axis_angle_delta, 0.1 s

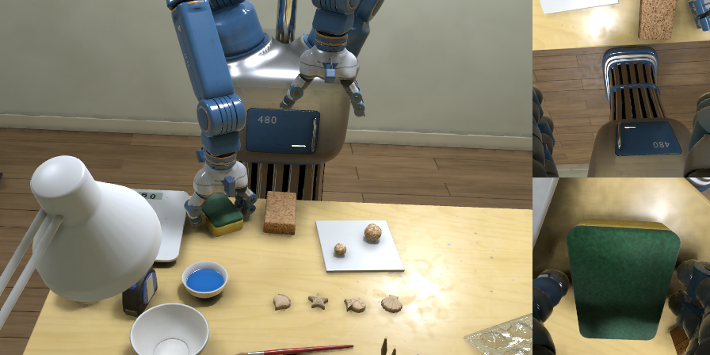R 536 -136 27, 0 0 -100, -50 87 0, 83, tips 0 -53 116, 15 52 117, -15 52 117. L 444 60 235, 0 0 -100, 0 -100 0, 115, tips 0 72 116, 15 -71 117, -15 -71 117. Camera 1486 -80 754, -83 3 -56, 0 100 5

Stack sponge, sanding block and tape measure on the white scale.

right position: 0.0 0.0 0.0; gripper: 6.0; thumb: 0.0 1.2 0.0; index: 0.0 -1.2 0.0; middle: 0.0 -1.2 0.0
left position: 0.0 0.0 0.0
